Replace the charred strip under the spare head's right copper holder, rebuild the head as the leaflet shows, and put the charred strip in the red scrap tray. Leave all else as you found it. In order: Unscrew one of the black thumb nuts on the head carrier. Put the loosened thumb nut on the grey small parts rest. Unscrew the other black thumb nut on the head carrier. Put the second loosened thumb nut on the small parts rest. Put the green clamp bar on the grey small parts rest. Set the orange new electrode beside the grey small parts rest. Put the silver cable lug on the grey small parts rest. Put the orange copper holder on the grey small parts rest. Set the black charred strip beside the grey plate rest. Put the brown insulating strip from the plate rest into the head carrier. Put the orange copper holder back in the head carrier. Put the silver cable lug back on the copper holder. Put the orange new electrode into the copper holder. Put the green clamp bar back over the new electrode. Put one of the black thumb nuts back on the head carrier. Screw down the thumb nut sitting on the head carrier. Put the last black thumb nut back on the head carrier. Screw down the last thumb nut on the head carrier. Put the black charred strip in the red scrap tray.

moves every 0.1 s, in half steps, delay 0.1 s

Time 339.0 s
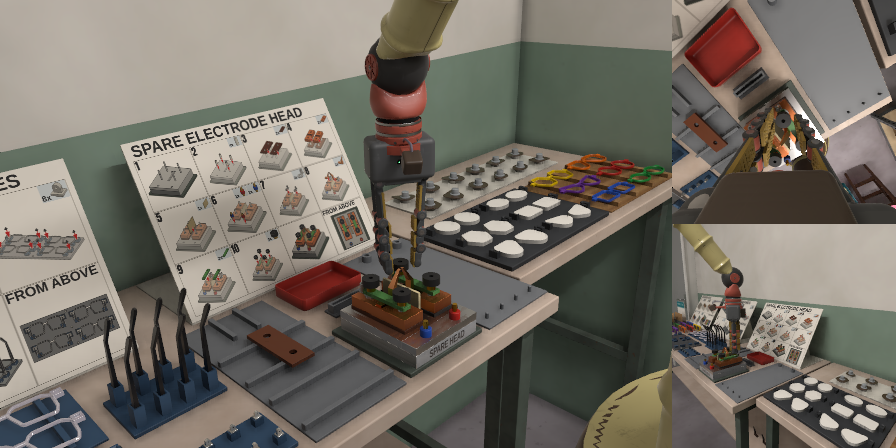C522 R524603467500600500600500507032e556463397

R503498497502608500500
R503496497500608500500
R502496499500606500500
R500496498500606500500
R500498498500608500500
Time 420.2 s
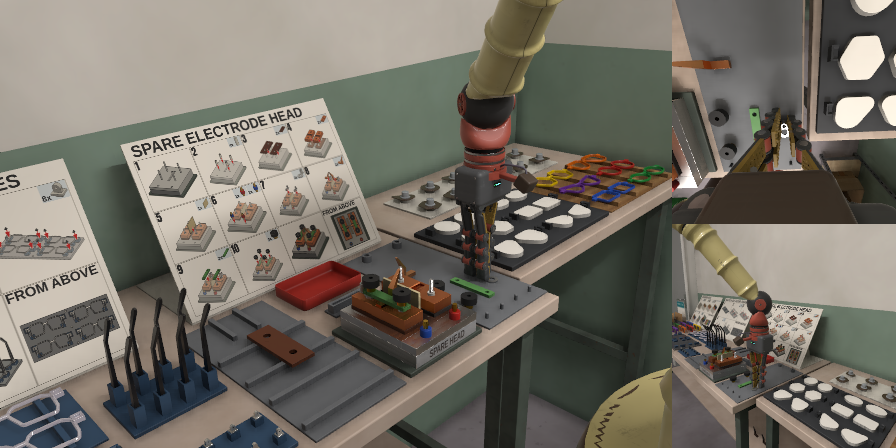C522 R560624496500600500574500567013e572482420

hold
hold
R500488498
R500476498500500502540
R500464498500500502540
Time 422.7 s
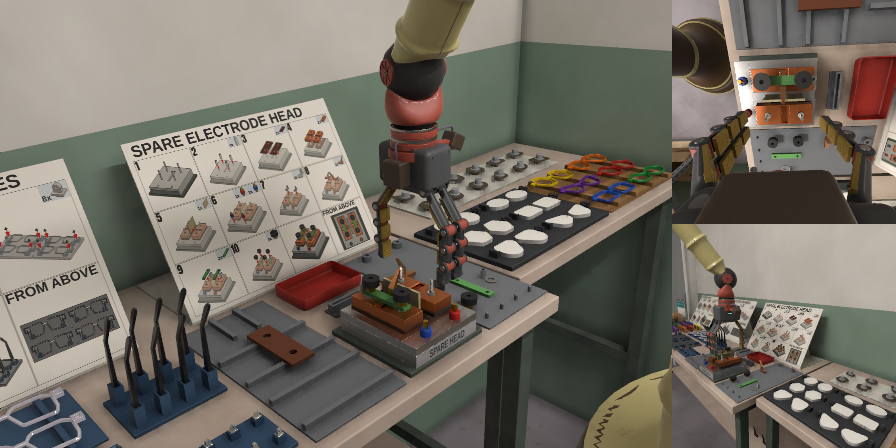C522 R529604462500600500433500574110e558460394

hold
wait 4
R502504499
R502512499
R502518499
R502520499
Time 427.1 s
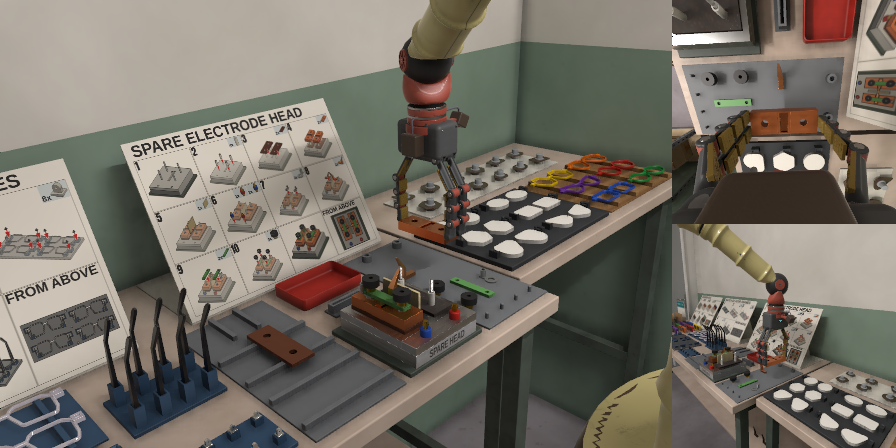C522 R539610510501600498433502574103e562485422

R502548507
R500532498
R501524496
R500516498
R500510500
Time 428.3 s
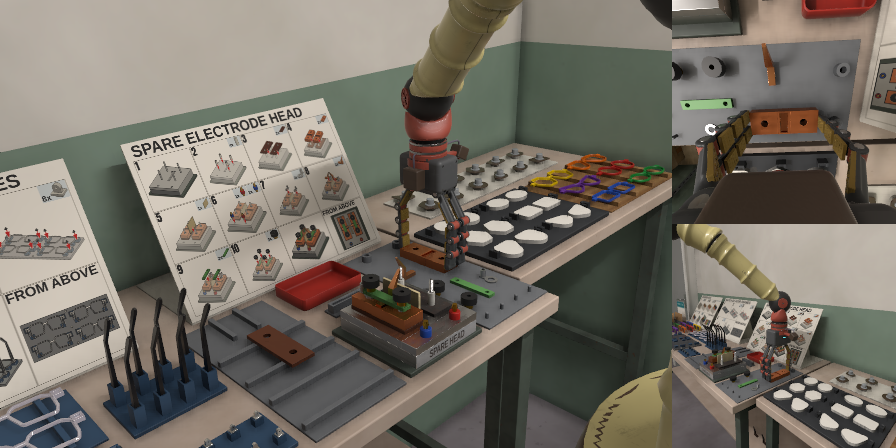C522 R540624513500600500433501574103e562496427

hold
hold
hold
hold
hold
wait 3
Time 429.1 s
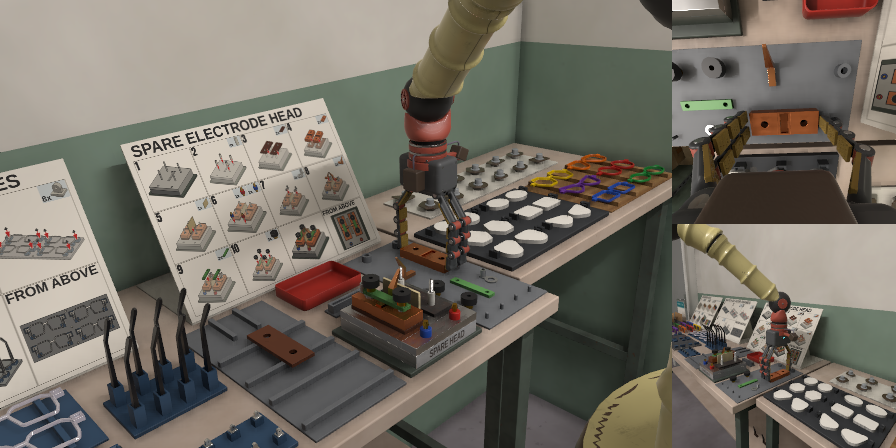C522 R540624512501600499433501574112e561496427

hold
R502486499
R502474499
R500464498500504500500
R500458492500512500500
R499452481500530500500
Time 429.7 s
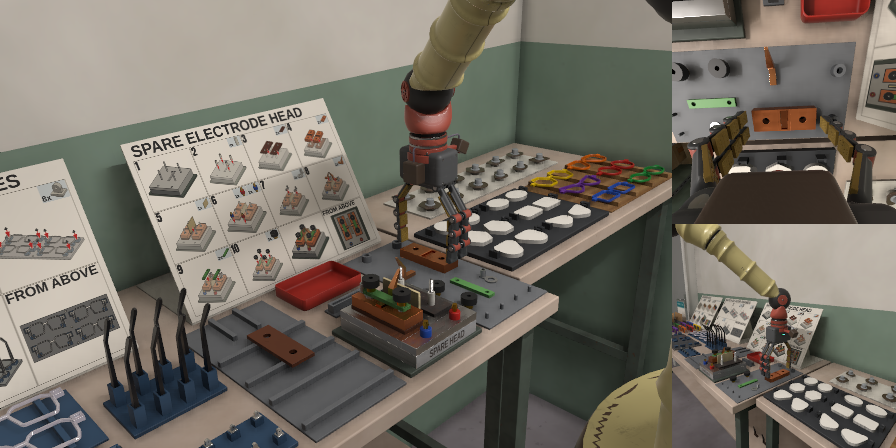C522 R540620512500600500434501575111e562493426

R499448471500550500500
R497450464500566500500
R494458457500576500500
R493468455500582500500
R495472455500584500500
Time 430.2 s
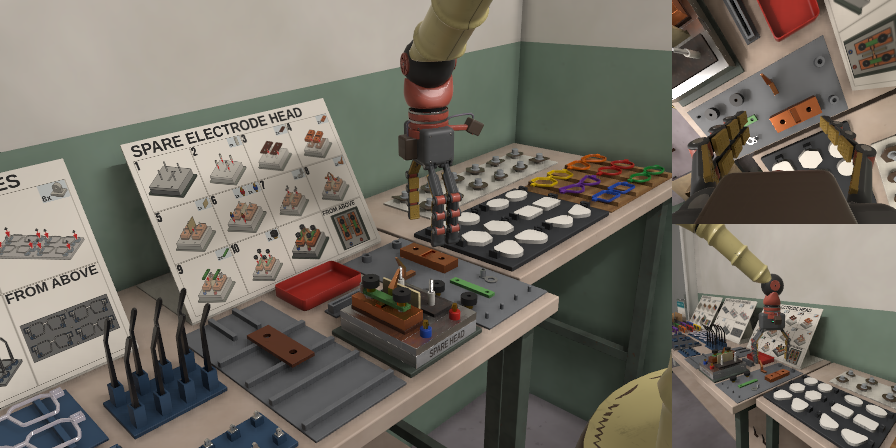C522 R539608505500600500477500597111e562481419

R495478453498584500500
R495480455498584501500
R495484455500584502500
R495486453500584500500
R496488451498584500500
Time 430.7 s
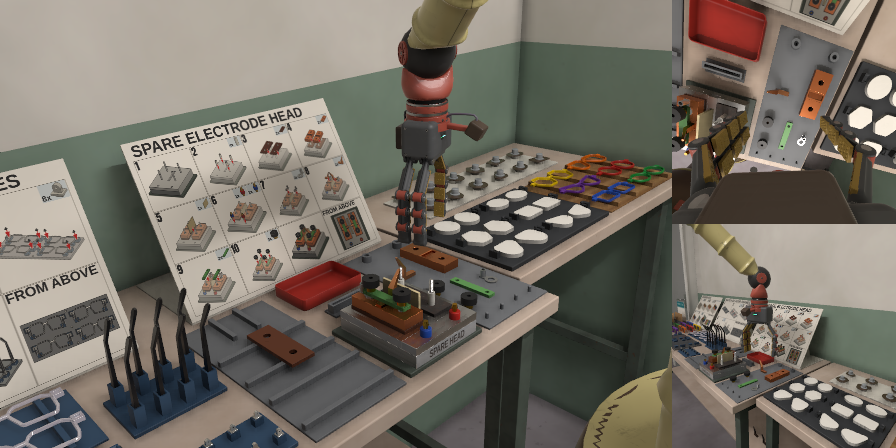C522 R537603493500600501554500584111e562472411

R495488453498584500500
R497490454498586500500
R495494453500586502500
R495494453500584502500
R495496453500584500500
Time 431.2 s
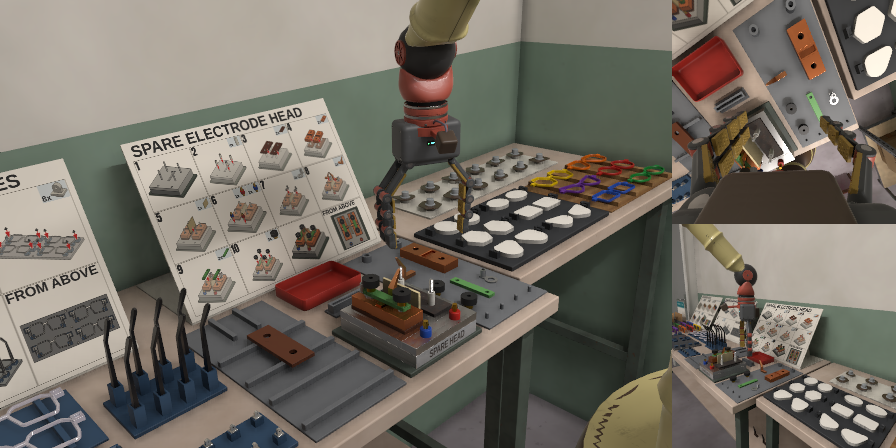C522 R535601481500600500598500519111e561465403

R495498453498586500500
R495502455498584500500
R496504460500576500500
R497508462500566500500
R499508473500548502500
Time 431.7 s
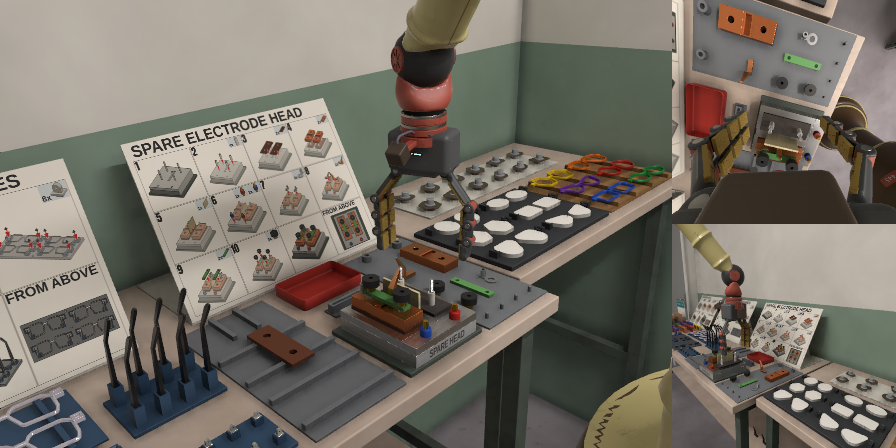C522 R533602469500600500583500445111e560461397

R502508484500528502500
R501504494
R502500499500502500500
hold
R503496497
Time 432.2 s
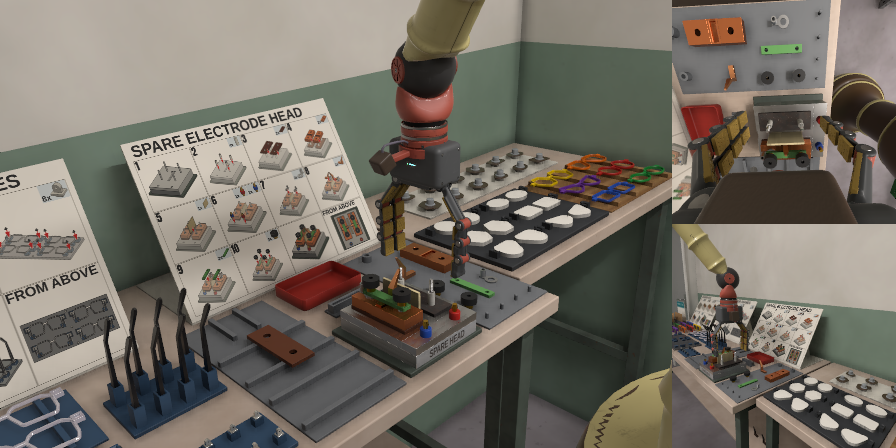C522 R532604465500600500567500426111e560460396

Re492502515
hold
hold
hold
hold
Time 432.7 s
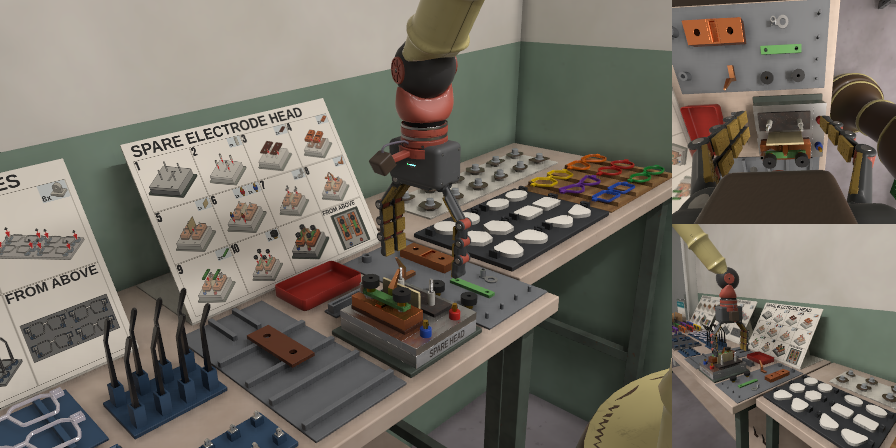C522 R532604465500600500567500426111e560460396

R502504499
R502512499
R502520499
R500522500
R502530499
R502536499
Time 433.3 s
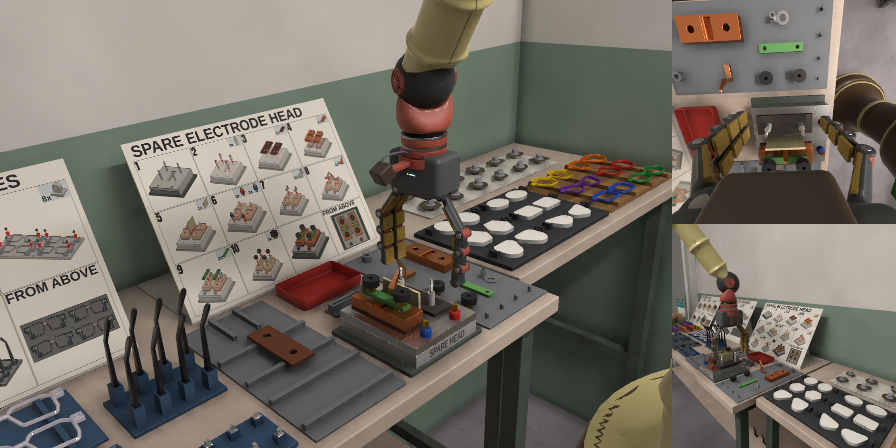C522 R532609465500600500567500426111e559462398

R503532497
R502522499
R502514499
R502510499
R502504499
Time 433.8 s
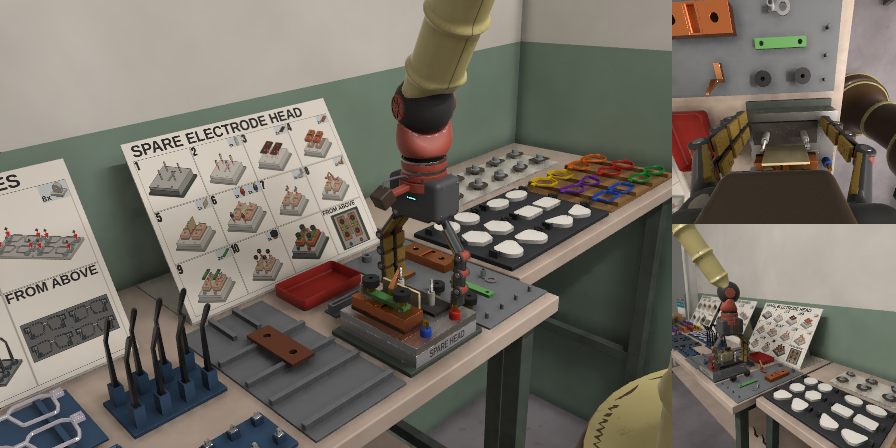C522 R532617465500600500567500426111e557467402

hold
hold
R502496499500500500483
hold
hold
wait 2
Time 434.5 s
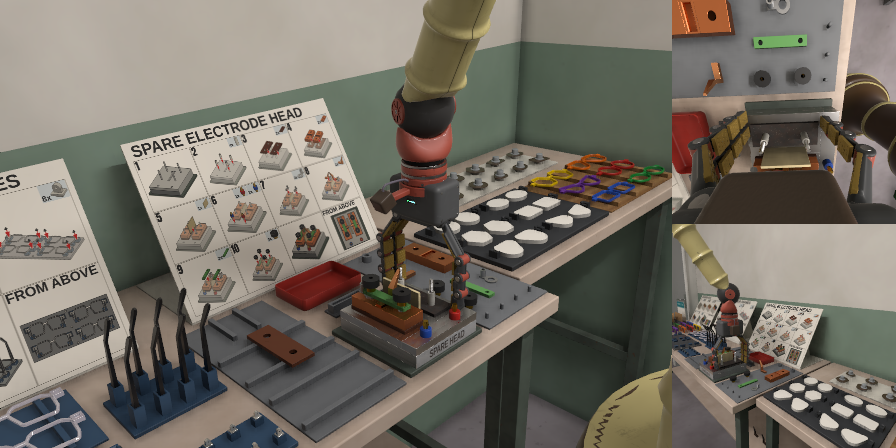C522 R532618465500600500567500426110e557468402

hold
hold
hold
hold
hold
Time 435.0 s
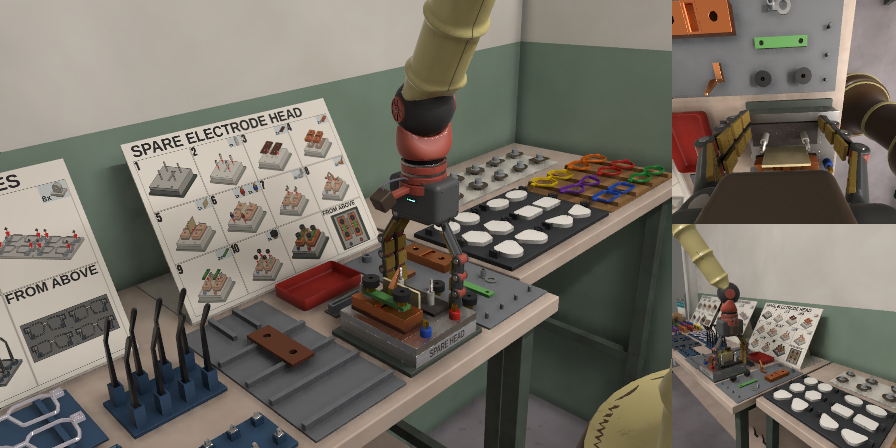C522 R532617465500600500567500426105e557467402

hold
hold
R503492497
R503480497
R502464499
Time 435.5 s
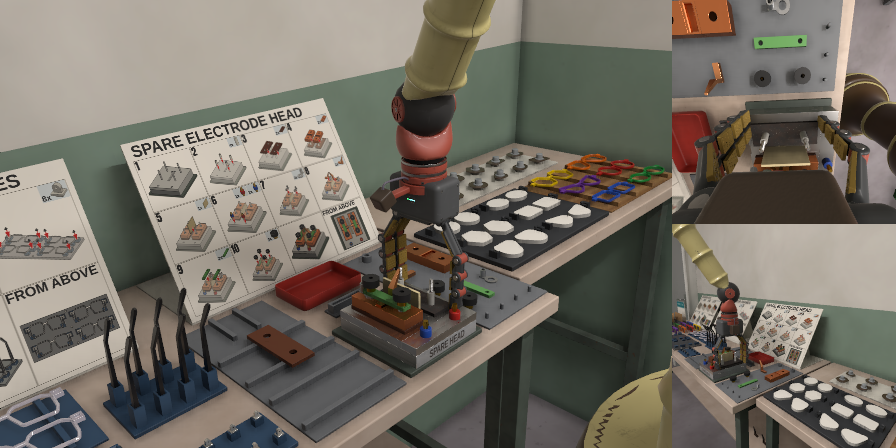C522 R532617465500600500567500426104e557467402

R502454499
R502442499
R499430496
R489418479
R478418457
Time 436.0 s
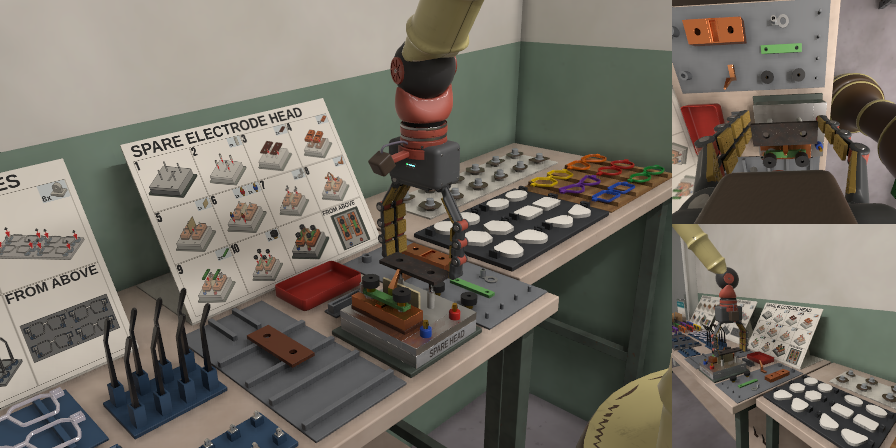C522 R532602464500600501567501426104e560460396

R462438430
R448466411
R444500403
R446524406
R450548413
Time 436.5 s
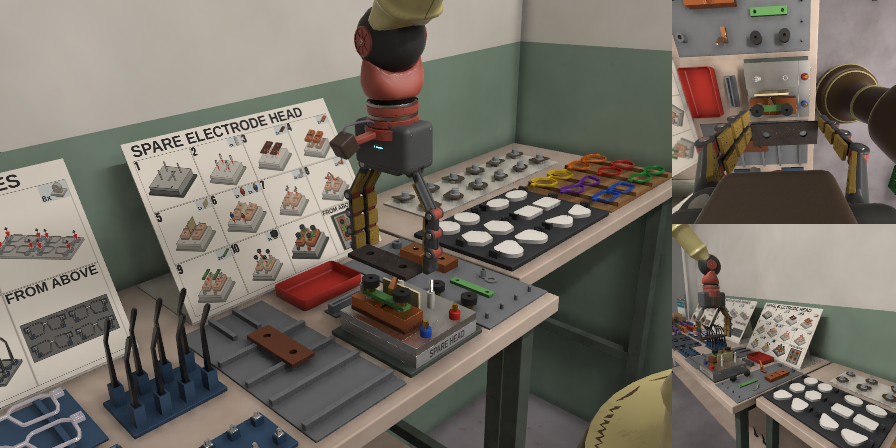C522 R519593443501600501567500426104e557450380

R458566423
R470584441
R479590460
R491580477
R499564489
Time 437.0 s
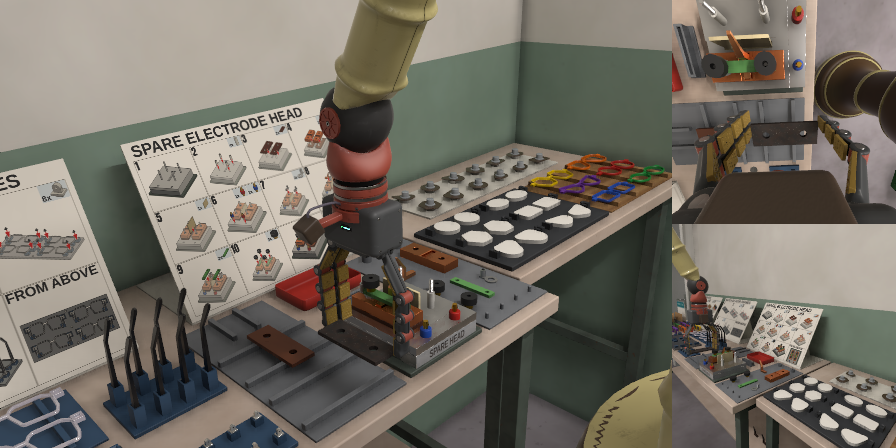C522 R509613428501600500567499426104e547457380

R503544497
R505532497
R502520499
R502512499
R500504500
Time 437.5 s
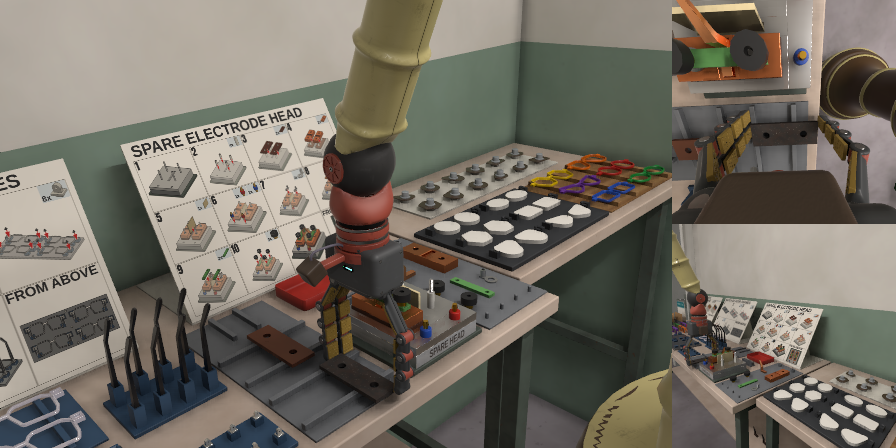C522 R509624427500600500567500426104e542464386

hold
hold
R502500499500500500514
R502498499500500500507
hold
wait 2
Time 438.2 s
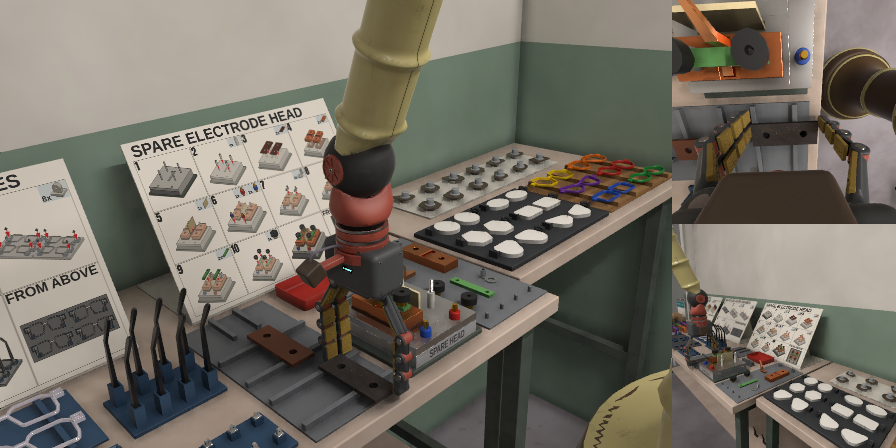C522 R509624427500600500567500426106e542464386

R502496499
hold
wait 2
R502488499
R502478500
R500468502
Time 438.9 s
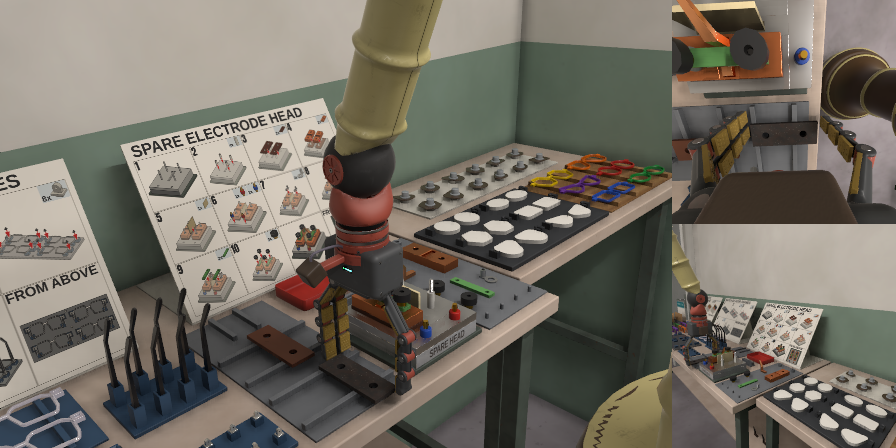C522 R509624427500600500567500426111e542464385

R497462503
R485460511
R469462523
R449468539
R433474551
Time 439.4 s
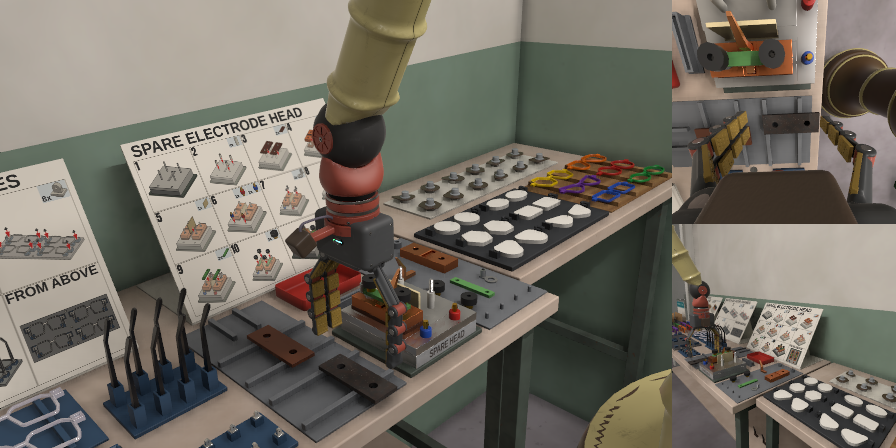C522 R505615430500600500567500426111e543460383

R426484557
R424492557
R436500548
R454506536
R474508520
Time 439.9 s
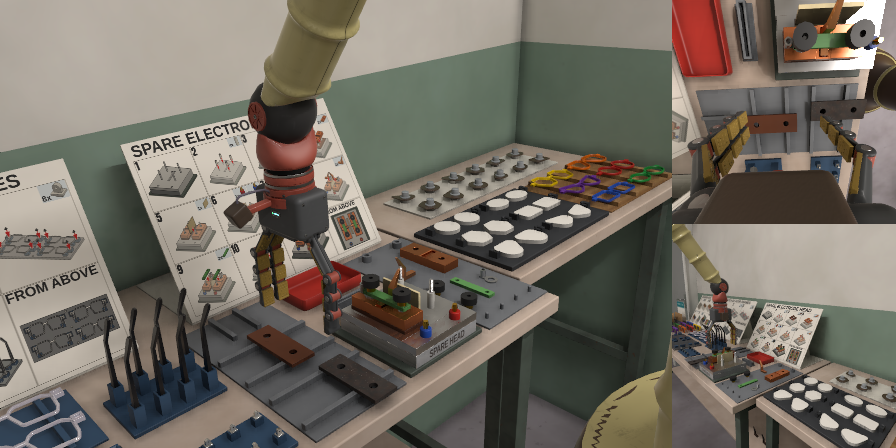C522 R486612445501600499567499426111e534467389

R487508509
hold
hold
R502498499
hold
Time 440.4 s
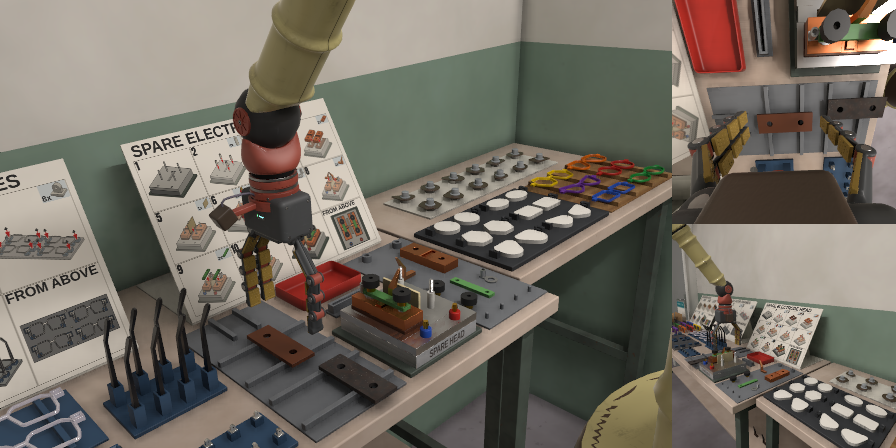C522 R482614448500600500567500426111e532471392

hold
hold
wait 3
R504502499
R506510500
R506518500
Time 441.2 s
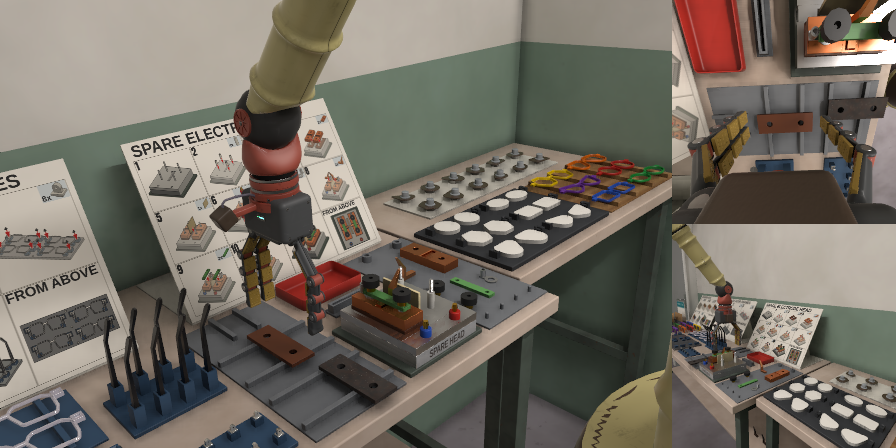C522 R482615448500600500567500426111e532471392

R504524499
R502526499
R503526497
R503522497
R502514499
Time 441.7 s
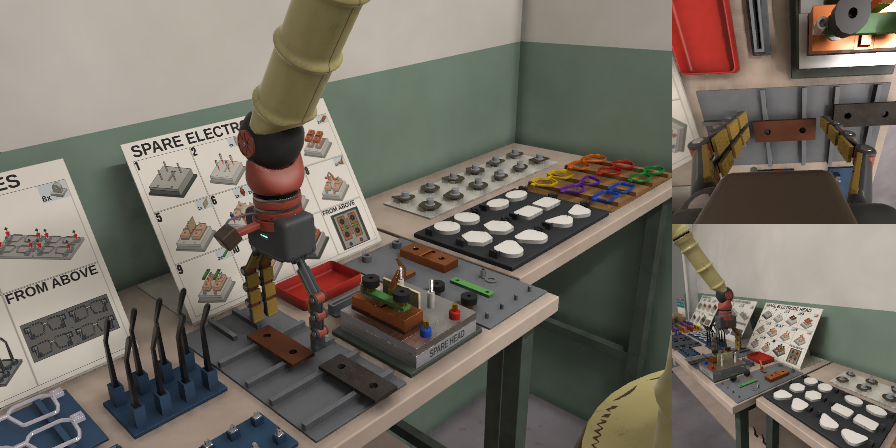C522 R482622448500600500567500426111e530475394

R502504499
R502498499
hold
R502496499500498500483
hold
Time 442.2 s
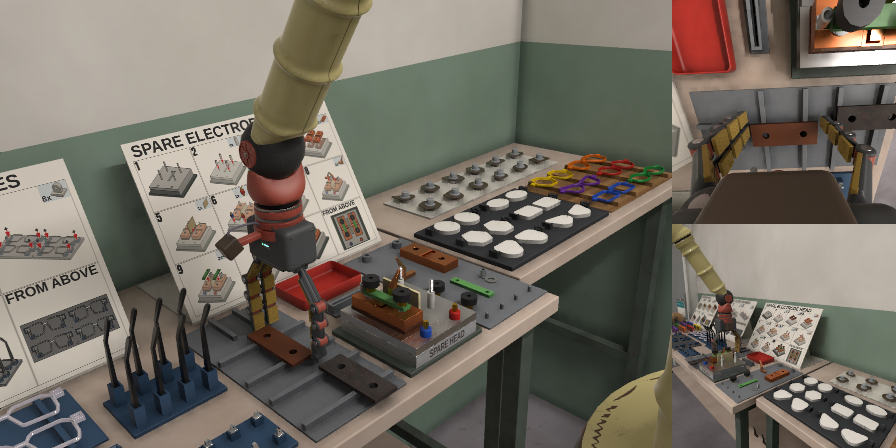C522 R482624448500600500567500426111e529477395

hold
hold
hold
hold
hold
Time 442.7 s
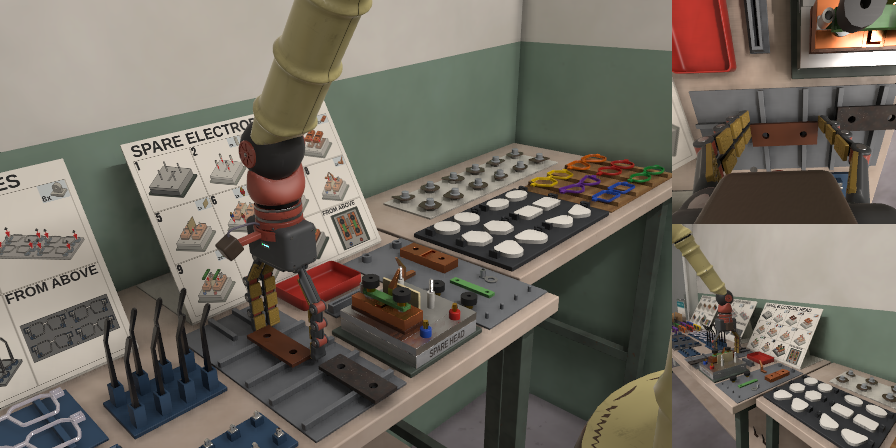C522 R482624448500600500568500426106e529477395

hold
hold
hold
hold
hold
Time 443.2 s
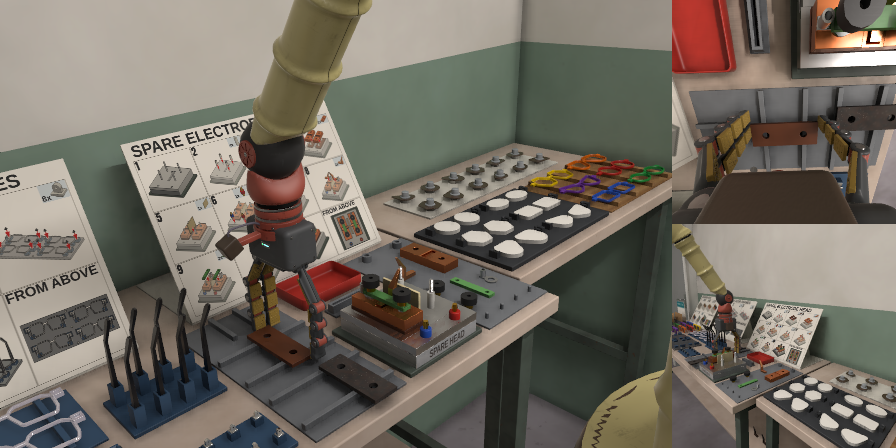C522 R482624448500600500568500426105e529477395

R502488499
R502476499
R502462500
R506454500
R514444503
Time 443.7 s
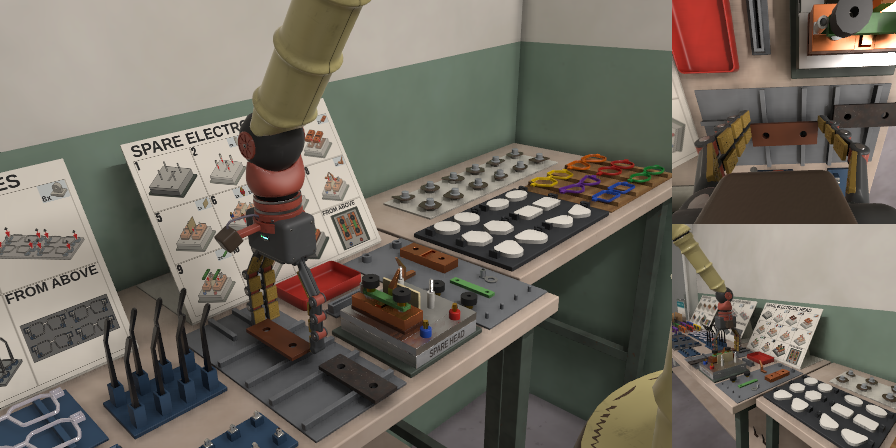C522 R482620448500600500568500426104e530474393

R523434506
R544422515
R569420522
R587432530
R599448533
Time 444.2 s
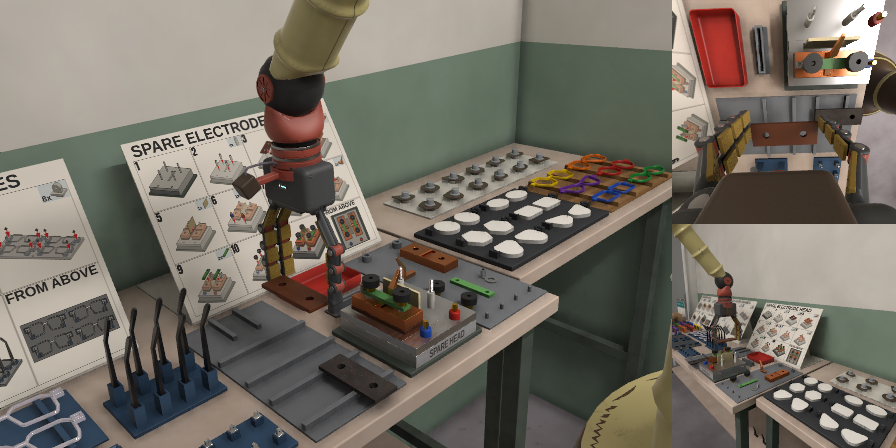C522 R492603451500600501568501427104e540463389

R607466535
R610480538500502498500
R610500536
R604512537
R582530527
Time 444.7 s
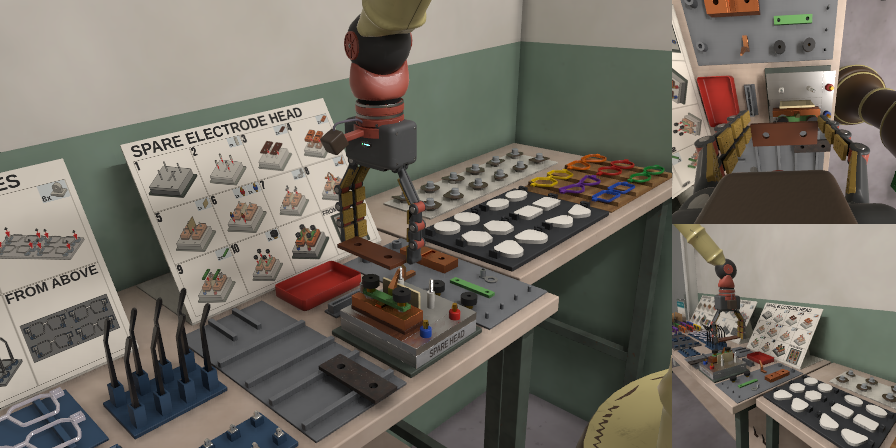C522 R519595461499600500567501426104e556456390

R556540516
R528538505
R508524500
R502510499
hold
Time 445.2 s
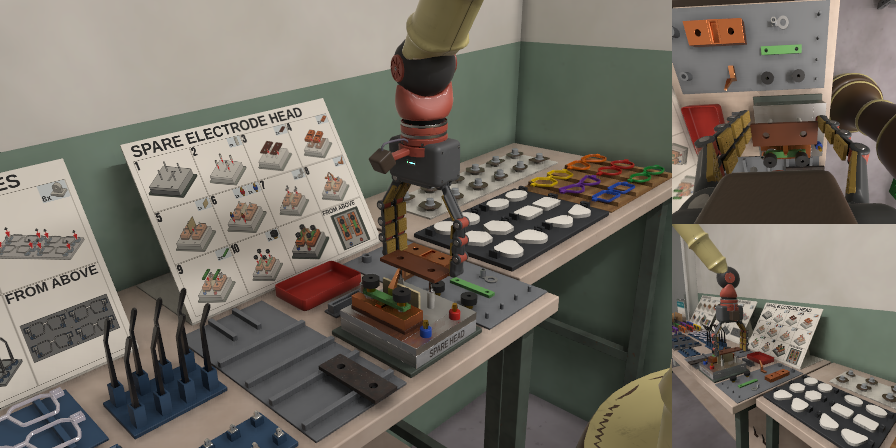C522 R532604465500600500567500426104e560460396

hold
hold
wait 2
R500498498
R502502499
R502512499
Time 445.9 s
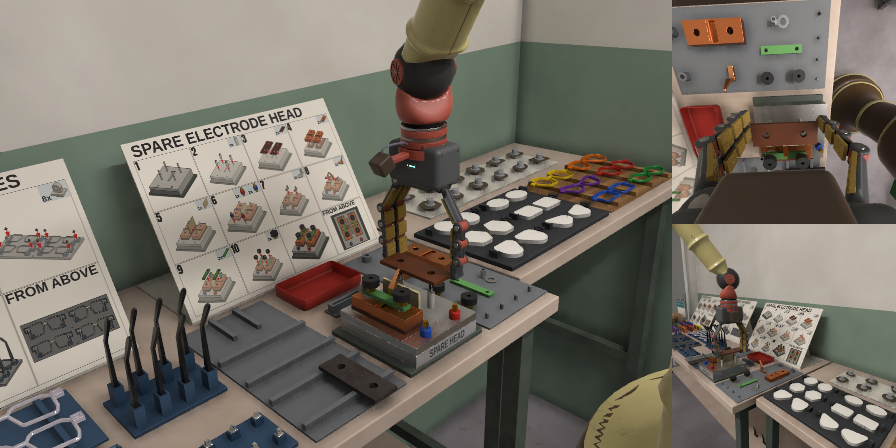C522 R532605465500600500567500426104e559461397

R502518499
R502520499
R502518499
R503514497
R502510499
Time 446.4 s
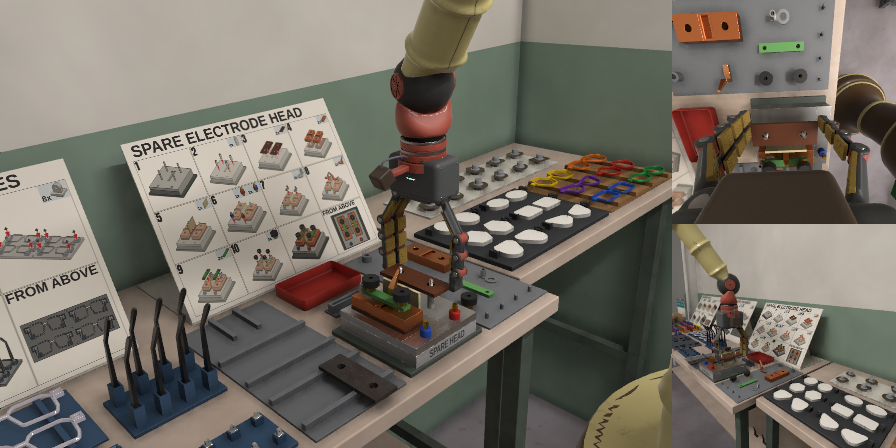C522 R532610465500600500567500426104e559464399

hold
R502498499
hold
hold
R502506499
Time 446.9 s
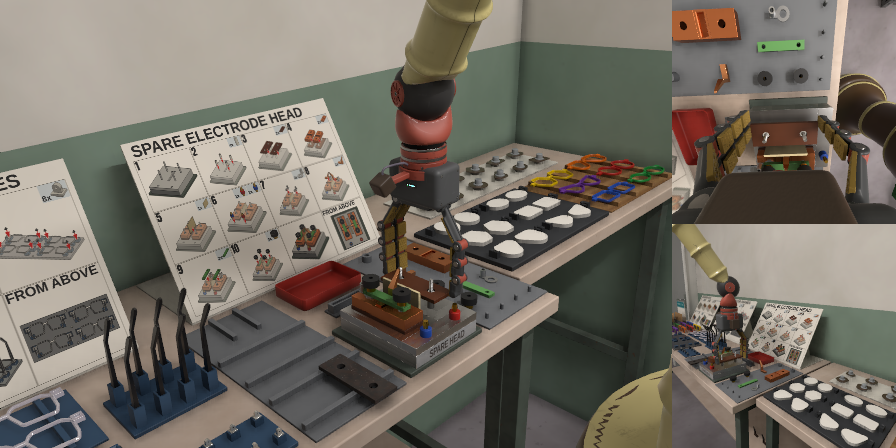C522 R532612465500600500567500426104e558464399

R502518499
R502520499
R502514500
R502510499
R503508497
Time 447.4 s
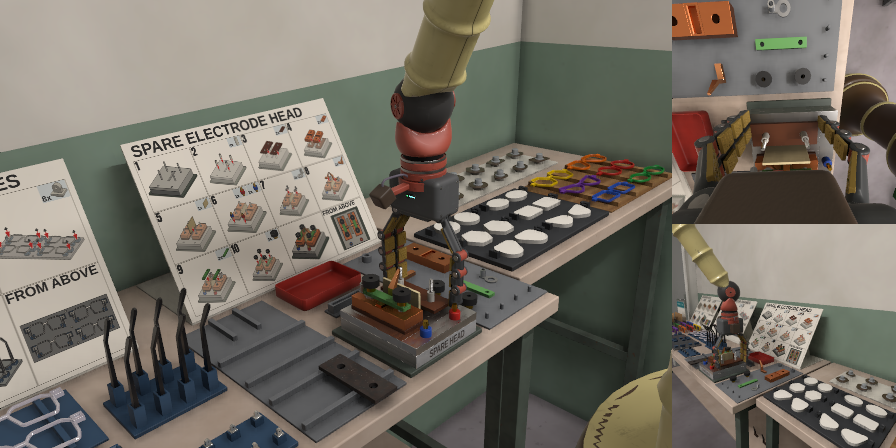C522 R532616465500600500567500426104e558467401

hold
hold
R502498499500498500514
R502498499500498500507
hold
hold
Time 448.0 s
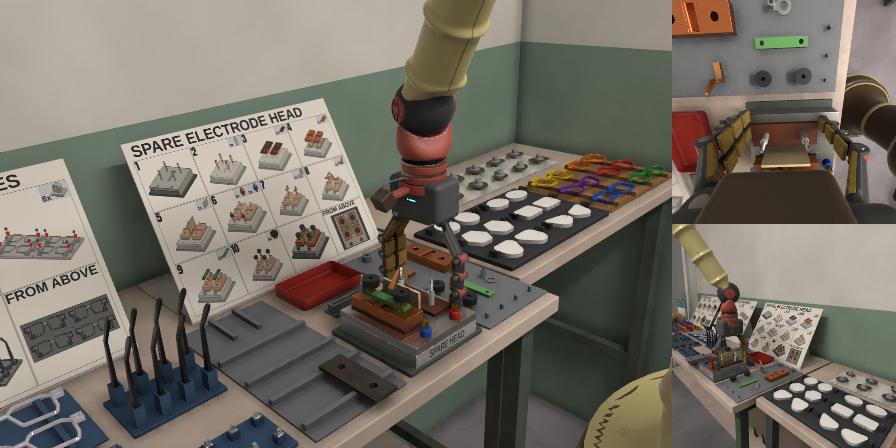C522 R532617465500600500568500426104e557468402

hold
hold
hold
hold
R502484499
R502474499
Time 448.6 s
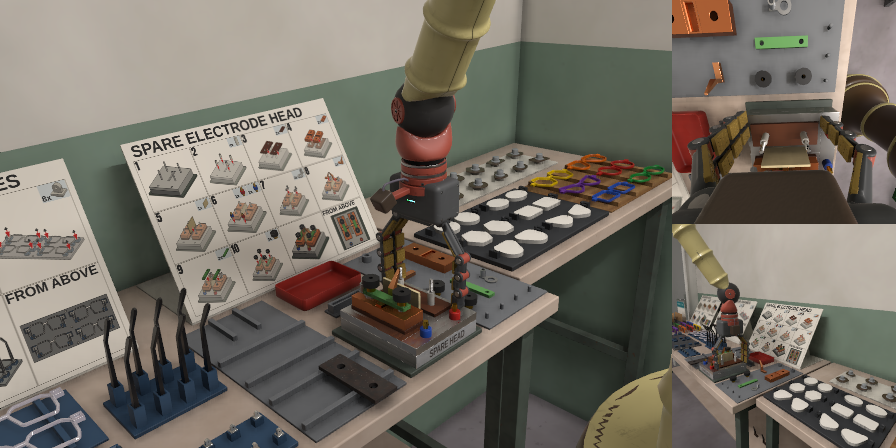C522 R532617465500600500568500426112e557468402

R502464499
R502456499
R502442500
R503436503500492500500
R506450518498462500500
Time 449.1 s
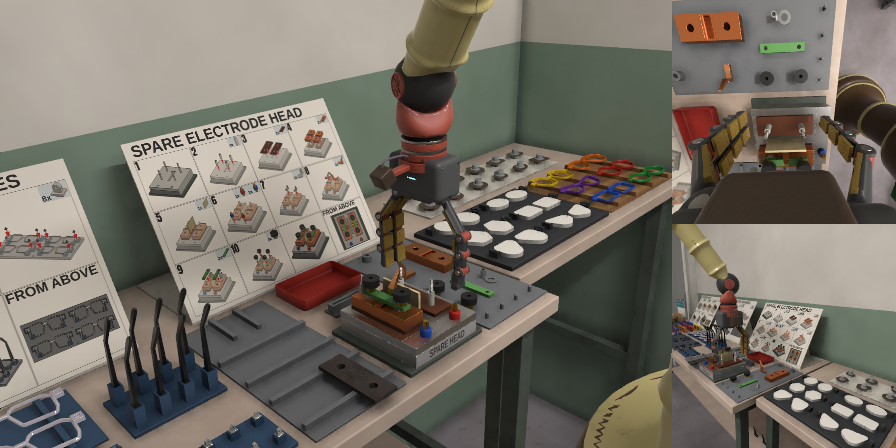C522 R532606465500600501568501427111e560460396

R508468535498432500500
R509486546498418500500
R509492548500414500500
R509494546500412502500
R510494544500412500500
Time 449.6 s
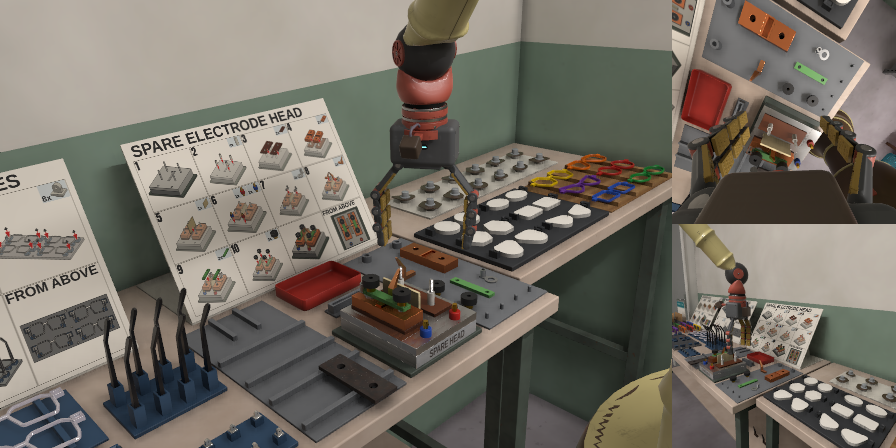C522 R534600475500600500597500477111e561462400

R512496542500412500500
R510498544502412500500
R509500546502414500500
R510502544500414500500
R509504546500412500500
